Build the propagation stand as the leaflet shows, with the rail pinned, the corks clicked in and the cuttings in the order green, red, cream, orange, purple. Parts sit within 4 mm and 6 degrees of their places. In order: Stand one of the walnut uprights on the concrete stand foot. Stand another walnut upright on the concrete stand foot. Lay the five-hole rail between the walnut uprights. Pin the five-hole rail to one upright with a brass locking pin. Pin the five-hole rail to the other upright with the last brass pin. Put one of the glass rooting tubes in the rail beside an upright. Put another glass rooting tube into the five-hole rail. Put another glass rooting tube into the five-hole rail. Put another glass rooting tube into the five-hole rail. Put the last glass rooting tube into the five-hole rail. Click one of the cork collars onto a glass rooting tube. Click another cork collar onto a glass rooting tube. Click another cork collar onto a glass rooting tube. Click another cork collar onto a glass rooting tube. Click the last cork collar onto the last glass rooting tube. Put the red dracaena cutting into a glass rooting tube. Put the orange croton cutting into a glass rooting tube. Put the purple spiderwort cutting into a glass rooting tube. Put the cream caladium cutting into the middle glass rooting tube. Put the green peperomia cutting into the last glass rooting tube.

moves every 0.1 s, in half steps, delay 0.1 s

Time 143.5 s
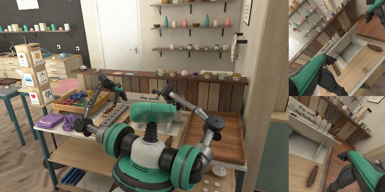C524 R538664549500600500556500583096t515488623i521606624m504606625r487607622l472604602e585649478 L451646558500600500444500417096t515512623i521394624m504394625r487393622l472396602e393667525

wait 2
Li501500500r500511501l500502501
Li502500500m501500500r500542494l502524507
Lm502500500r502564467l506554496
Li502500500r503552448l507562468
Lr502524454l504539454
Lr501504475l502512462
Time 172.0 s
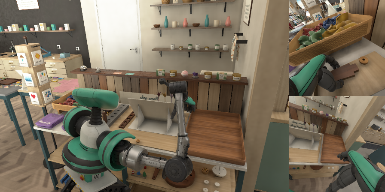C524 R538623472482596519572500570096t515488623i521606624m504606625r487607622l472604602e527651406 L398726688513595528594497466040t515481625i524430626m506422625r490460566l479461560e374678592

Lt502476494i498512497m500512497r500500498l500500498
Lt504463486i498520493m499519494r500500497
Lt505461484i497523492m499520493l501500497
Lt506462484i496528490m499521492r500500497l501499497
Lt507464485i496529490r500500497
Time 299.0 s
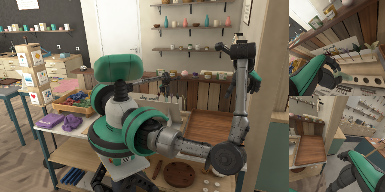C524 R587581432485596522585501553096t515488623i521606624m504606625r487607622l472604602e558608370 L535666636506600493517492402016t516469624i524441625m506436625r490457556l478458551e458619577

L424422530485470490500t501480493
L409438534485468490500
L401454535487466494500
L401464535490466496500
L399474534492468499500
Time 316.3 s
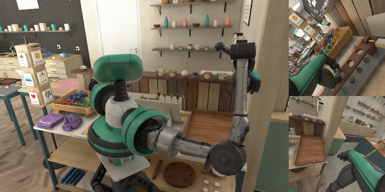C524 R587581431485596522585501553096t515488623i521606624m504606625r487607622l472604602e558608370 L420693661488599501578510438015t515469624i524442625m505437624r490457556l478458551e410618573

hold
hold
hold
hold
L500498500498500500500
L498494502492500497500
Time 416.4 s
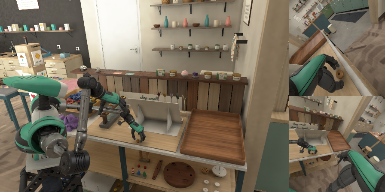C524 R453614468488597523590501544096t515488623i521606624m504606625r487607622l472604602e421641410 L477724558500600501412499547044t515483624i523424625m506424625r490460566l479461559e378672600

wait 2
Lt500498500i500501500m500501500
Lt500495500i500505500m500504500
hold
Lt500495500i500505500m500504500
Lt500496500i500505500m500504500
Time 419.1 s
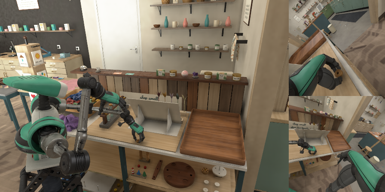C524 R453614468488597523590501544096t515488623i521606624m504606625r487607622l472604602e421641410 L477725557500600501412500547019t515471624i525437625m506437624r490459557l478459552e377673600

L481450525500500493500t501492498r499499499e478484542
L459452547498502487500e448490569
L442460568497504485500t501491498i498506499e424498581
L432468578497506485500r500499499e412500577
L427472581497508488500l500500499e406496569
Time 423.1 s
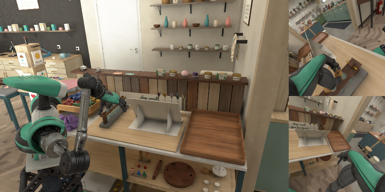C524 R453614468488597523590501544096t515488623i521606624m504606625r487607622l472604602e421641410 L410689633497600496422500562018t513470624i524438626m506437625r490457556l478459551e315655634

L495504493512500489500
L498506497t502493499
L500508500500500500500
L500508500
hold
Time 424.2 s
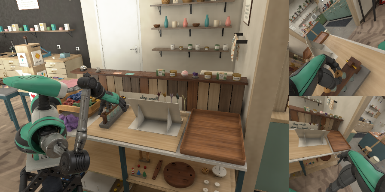C524 R453614468488597523590501544096t515488623i521606624m504606625r487607622l472604602e421641410 L409690633501600502422500562018t514471624i523438625m506437625r490457556l478459551e311654633

L500500500
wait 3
Lt501495499i500504499m500501500
Lt500499500i500501500m500501500
Lt500501500i500499500m500499500
Lt500501500i500498500m500498500
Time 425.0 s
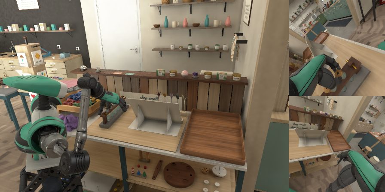C524 R453614468488597523590501544096t515488623i521606624m504606625r487607622l472604602e421641410 L409690633501600502422500562020t514472625i524437625m506437625r490457556l478459551e311654633

Lt500502500i500498500m500497500
Lt500502500i500497500m500497500
Lt501507500i500493500m500493500r500501502l500501501
Lt501510500i500489500m500489500r500503503l501502505
Lr500502506l501501504
Lr500501504l501502504
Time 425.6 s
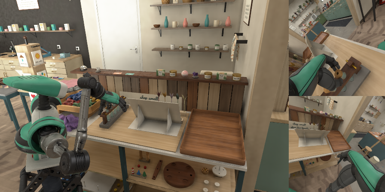C524 R453614468488597523590501544096t515488623i521606624m504606625r487607622l472604602e421641410 L409690633501600502422500562034t515478625i524429625m506429625r490458557l478460552e311654633

Ll501501504
Lr500500502l500501504
Lm501500500r500500502l500499503
Lr500500502l500500502
Lr500500502
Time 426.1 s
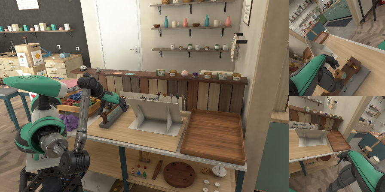C524 R453614468488597523590501544096t515488623i521606624m504606625r487607622l472604602e421641410 L409690633501600502422500562045t515483625i524424625m507424625r490459564l478461559e311654633

Lt500499500r500500502
Lr500500502
L500494500
L500476500
L500456500498500501500
L499442503497496499500
L501430509496492498500
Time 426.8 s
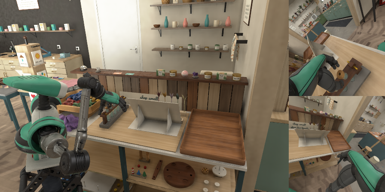C524 R453614469488597523590501544096t515488623i521606624m504606625r487607622l472604602e421641410 L409685633501600501422500562044t515483625i524424625m507424625r490459565l478461559e312653634

L502412521492484496500
L504402531487478495500
L505400540484474494500
L506402544483472492500
L505404547484470491500
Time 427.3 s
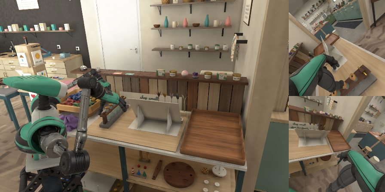C524 R453614468488597523590501544096t515488623i521606624m504606625r487607622l472604602e421641410 L410662639506600492413509548044t515483625i524424625m507424625r490459566l478461559e316650634

L505406547484468491500e523478501
L505408547482468491500e526472502
L507412546482470491500
L508416548484470491500
L508418548484468491500
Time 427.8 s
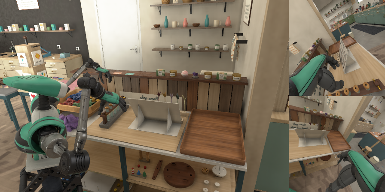C524 R453614468488597523590501544096t515488623i521606624m504606625r487607622l472604602e421641410 L412636651518596479404522519044t515483625i524424625m507424625r490459566l478461559e323644635

L507422549484468491500
L504430545484470491500
L504450534487476492500
L502472521491482494500
L501488509496490498500
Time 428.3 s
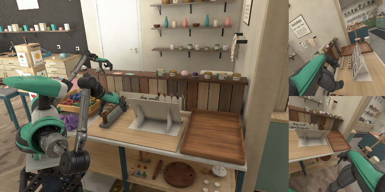C524 R453614468488597523590501544096t515488623i521606624m504606625r487607622l472604602e421641410 L415616664533590471406531487044t515483625i524424625m507424625r490459566l478461559e331636633

hold
hold
hold
B503497498
B508490495
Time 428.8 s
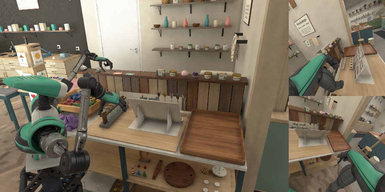C524 R453613468488597523590501544096t515488623i521606624m504606625r487607622l472604602e421641409 L415615664535589471406531484044t515483625i524424625m507424625r490459566l478461559e332636633

B515481491
B522472486
B528465482
B532460479
B535457478
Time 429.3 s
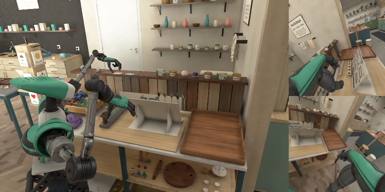C524 R467614455489597524592501540096t515488623i521606624m504606625r487607622l472604602e431641399 L439615652533589469406531489044t515483625i524424625m507424625r490459566l478461559e350636627

B536455477
B536455477
B534457478
B531461480
B526467483
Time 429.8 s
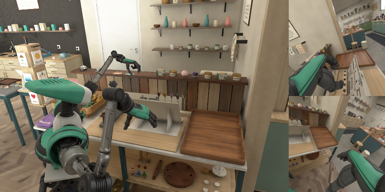C524 R490614429491596525595501532096t515488623i521606624m504606625r487607622l472604602e448641378 L479615629530589467405531497044t515483625i524424625m507424625r490459566l478461559e388636611

B520475487
B513484492
B506493496
hold
hold
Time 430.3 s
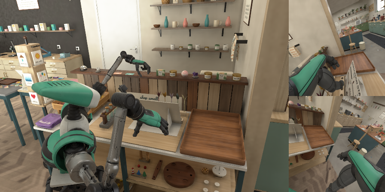C524 R498614419492596525596501528096t515488623i521606624m504606625r487607622l472604602e456641366 L494615618529589466405531500044t515483625i524424625m507424625r490459566l478461559e406636602

hold
hold
hold
hold
hold
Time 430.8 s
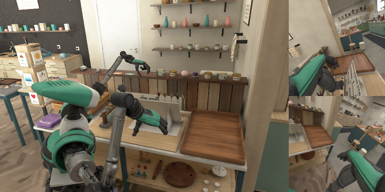C524 R498614419492596525596501528096t515488623i521606624m504606625r487607622l472604602e456641366 L494615618529589466405531500044t515483625i524424625m507424625r490459566l478461559e405636602

E502500
E517501
E545503
E576504
E596505
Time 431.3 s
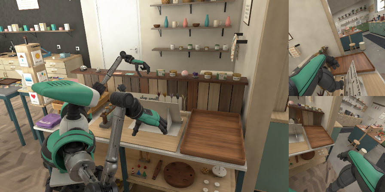C524 R498614419492597525596501528096t515488623i521606624m504606625r487607622l472604602e456641367 L493615619529589466405531500044t515483625i524424625m507424625r490459566l478461559e405636602

E596505
E574504
hold
hold
hold
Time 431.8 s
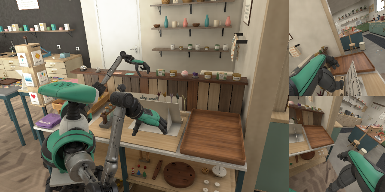C524 R498614419492597525596501528096t515488623i521606624m504606625r487607622l472604602e456641367 L493615619529589466405531500044t515483625i524424625m507424625r490459566l478461559e405636602

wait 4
Lt500501500i500499500
Lt500506501i498492502m499510495
Lt500516501i496482501m498522482
Lt500524500i495478500m499530463
Lt500523498i494479497m501523460
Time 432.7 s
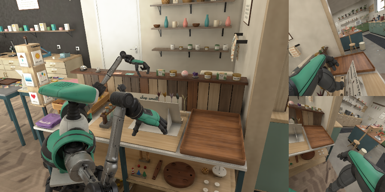C524 R498614419492597525596501528096t515488623i521606624m504606625r487607622l472604602e456641367 L493615619529589466405531500052t515492626i521411627m505440614r490459566l478461559e405636602

Lt500515497i495487497m501510469
hold
Lm500500493
hold
hold
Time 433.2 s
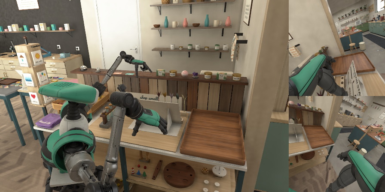C524 R498614419492597525596501528096t515488623i521606624m504606625r487607622l472604602e456641367 L493615619529589466405531500071t515511623i516394624m506456575r490459566l478461559e405636602

hold
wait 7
L503506505496492501500t500489502i499511502
L507516511491484504500t500484502i499516502
L514530521485474506500t500484501i500516501
L522546532481466507500t500489500i500511500
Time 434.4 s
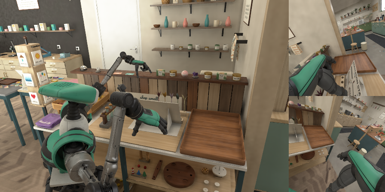C524 R498614419492597525596501528096t515488623i521606624m504606625r487607622l472604602e456641367 L495617620530588464405529491054t515500625i515407626m506456574r490459566l478461559e404638603

L525562543479460507500t500490500i500511500
L525574551477454506500t500488500i500512500
L522580556474448504500t500488500i500512500
L518582557476446502500t500490500i500512500
L513584559477448498500t500491500i500512500
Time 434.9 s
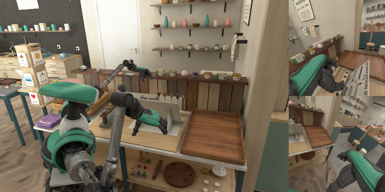C524 R498614419492597525596501528096t515488623i521606624m504606625r487607622l472604602e456641367 L501636633542582460417517447028t515483625i515424626m506456574r490459566l478461559e396646605

L508584558476448496500t500491500i500506500
L505586561478446493500t500491500i500506500
L503590563479446489500t501497499i501506499e464512503
L502592565478448487500t500499500i500503500e473510500
L502590565479448483500t500498499i500503499
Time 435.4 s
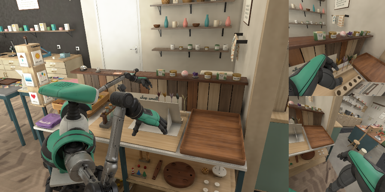C524 R498614419492597525596501528096t515488623i521606624m504606625r487607622l472604602e456641367 L504658649562572469450506414012t515472625i515435626m506457574r490459566l478461559e388650606

L505592569481448480500t500493499i500505499m500500499r500500499l501499499
L509592570482452478500t500499500i500501500m500500501r500500501l501500500
L520586565484460479500t500500501i500498500m500500501
L531576558487466481500t500502501m500500501
L539554540490476486500
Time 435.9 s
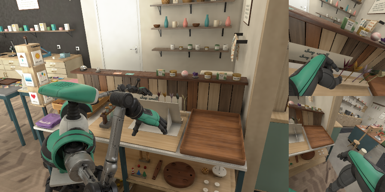C524 R498614419492597525596501528096t515488623i521606624m504606625r487607622l472604602e456641366 L508683670585552491494493400009t515470624i516437625m506457574r490460566l479461560e394659604

L542532520494484491500
L529512509
hold
hold
hold
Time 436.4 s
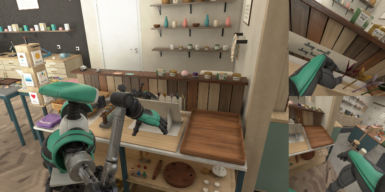C524 R498614419492597525596501528096t515488623i521606624m504606625r487607622l472604602e456641366 L515690674588547497503489401009t515470625i516436625m506456575r490460566l479461560e403663602

hold
hold
hold
L501498498
hold
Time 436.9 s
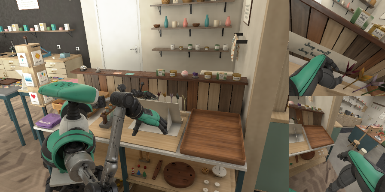C524 R498614419492597525596501528096t515488623i521606624m504606625r487607622l472604602e456641366 L515690674588547498503490401009t515470625i516436625m506456575r490460566l479461560e403663602

hold
hold
L518504500
L534506498
L538506497500498498500
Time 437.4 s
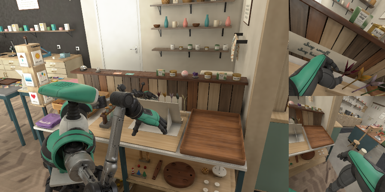C524 R498614419492597525596501528096t515488623i521606624m504606625r487607622l472604602e456641366 L519690674588547497503489401009t515470625i516436625m506456575r490460566l479461560e408663600

L531506499
L518502500
hold
hold
L498500500
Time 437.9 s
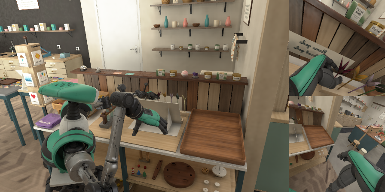C524 R498614419492597525596501528096t515488623i521606624m504606625r487607622l472604602e456641366 L523691674589546498504489401009t515470625i516436625m506456575r490460566l479461560e414663597

hold
hold
hold
L498500500
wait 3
L502498500500502500500t500493500i500503501
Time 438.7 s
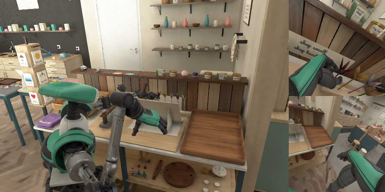C524 R498614419492597525596501528096t515488623i521606624m504606625r487607622l472604602e456641366 L523691674589546498504489401009t515470625i516436625m506456575r490460566l479461560e414663597

L503498497
Li500504500
L500500498500500502500t500494500i501506500
Lt500495500i501506500
Lt500495500
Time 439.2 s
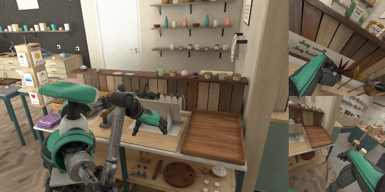C524 R498614419492597525596501528096t515488623i521606624m504606625r487607622l472604602e456641366 L523691673588547498503489401000t515462625i516441626m506457574r490460566l479461560e414663597

Lt500498500i500506500
Lt500496499i500503499
Lt500494498i500504498m500500498r500500498l500499498
Lt501492498i501505498m500500497r500500497
Lm500500497l500500498
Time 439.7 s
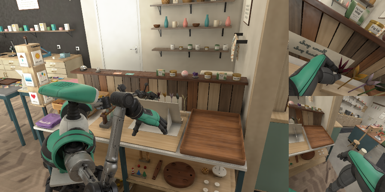C524 R498614419492597525596501528096t515488623i521606624m504606625r487607622l472604602e456641366 L523691673588547498503490401000t515460625i516446626m506456574r490459566l479461559e414663597

Lm500500497r500500497l500500498
hold
hold
L499498502
L499496502
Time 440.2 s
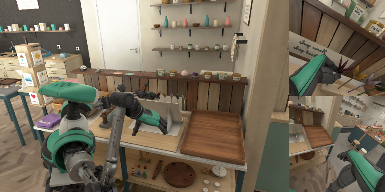C524 R498614419492597525596501528096t515488623i521606624m504606625r487607622l472604602e456641366 L523691673588547498503490401000t514459625i517446626m506456570r490460562l479461556e414663597

hold
hold
R493508512504504507500e492498494 L496476501
R484520529508510515500e483496488 L496454501
R473534550514514521500e475496482 L498444500
R464546569515514527500e480500484 L498444499500502500500
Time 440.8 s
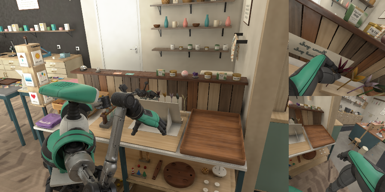C524 R496617424486595529597507524096t515488623i521606624m504606625r487607622l472604602e453640364 L523685674588547498503490401000t514459625i517446626m506456570r490460562l479461556e413661599

R461554582516512531500 L485450500500506508500
R462554588514510532500 L469450501501512514500
R460552588512508532500 L446450499500518518500e451470525
R458550587512508532500 L423452499500522523500e434466525
R458550587510506533500 L408456494500524523500
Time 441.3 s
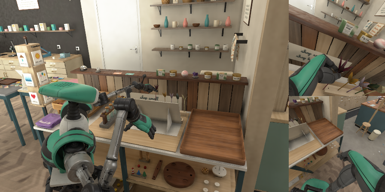C524 R484631447463583543593533516096t515488623i521606624m504606625r487607622l472604602e456643366 L514672673582557490495490401000t515458625i517446626m506456570r490460562l479461556e403654603

R458550589508502533500 L404456489499524519500
R461552590508500533500 L402460487498522515500
R461552592506500533500e548518542 L403464485497522511500
R459550591505500536500e549522548 L404466481496520507500
R454548590502498534500e550526553 L402468479495520505500
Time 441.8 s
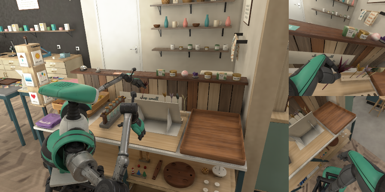C524 R473643469443566548581557518096t515488623i521606624m504606625r487607622l472604602e465647374 L490662670570567476478487403000t515458625i517446626m506456570r490460562l479461556e385649606

R454548590500498535500e548524560 L401466475496518501500
R456548589500498535500 L403466473496516499500
R459546591499496535500 L402466471495516497500
R462548594497496536500 L402468471494514493500
R462548596494496534500 L402470471496512491500e417478463
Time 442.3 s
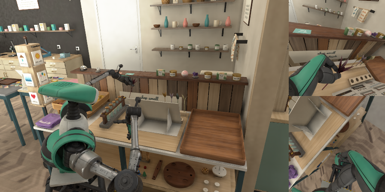C524 R459655494422543546556580519096t515488623i521606624m504606625r487607622l472604602e478654391 L464653662565566463464484408000t515458625i517446626m506456570r490460562l479461556e361639602

R460548595494494534500 L403470473495512489500
R458548595492494535500 L401470473495512487500
R457550593490496533500 L400470471497512486500
R457550591490496533500 L400474469498510484500
R459548591489496532500 L400478469498508482500
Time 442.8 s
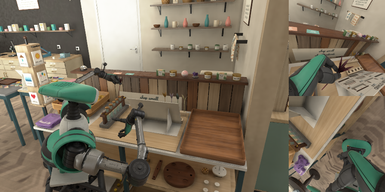C524 R446669522409516538522597513096t515488623i521606624m504606625r487607622l472604602e485668422 L435644653568557454453487413000t515458625i517446626m506456570r490460562l479461556e336637588

R459548591487496530500 L407486474496508483500
R459546584486496528500 L421498481496508484500
R468538570491498521500 L446514491499506486500
R478526551495500512500 L472526497500504490500
R490514527 L491530498
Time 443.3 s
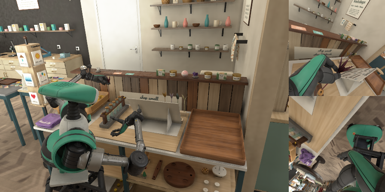C524 R436679542406497533498600504096t515488623i521606624m504606625r487607622l472604602e481674441 L415642647573546450447493416000t515458625i517446626m506456570r490460562l479461556e327643580

L500528498
L500518498
L500506500
hold
R500500500
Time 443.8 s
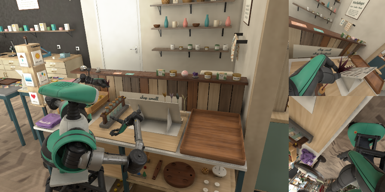C524 R434681545406495534496600503096t515488623i521606624m504606625r487607622l472604602e480675444 L414648647574545449446494416000t515458625i517446626m506456570r490460562l479461556e326646579

hold
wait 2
R501498498 L501500498
hold
hold
R500500500
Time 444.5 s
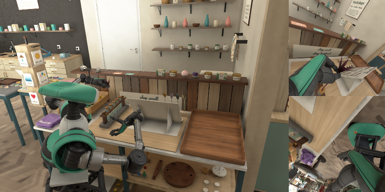C524 R435681545406496534496600503096t515488623i521606624m504606625r487607622l472604602e480675444 L414648647574545449446494416000t515458625i517446626m506456570r490460562l479461556e326646579

hold
L500502500499500496500
L500506498498500490500
L500508498498500490500e500526498
hold
hold
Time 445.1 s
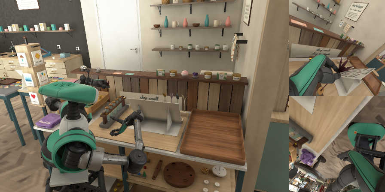C524 R435681545406496534496600503096t515488623i521606624m504606625r487607622l472604602e480675444 L414649647576540449446496416000t515458625i517446626m506456570r490460562l479461556e326649578

hold
L500500498
L500502498502500500500
L500504498
L500506500
L500508500
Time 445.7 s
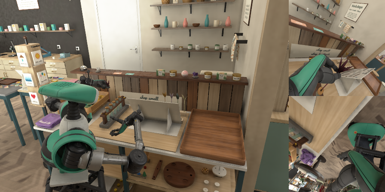C524 R435681545406496534496600503096t515488623i521606624m504606625r487607622l472604602e480675444 L415650646576540449446496416000t515458625i517446626m506456570r490460562l479461556e326650578

L500508500
L498510500
L498512500
L500512500
L500512500
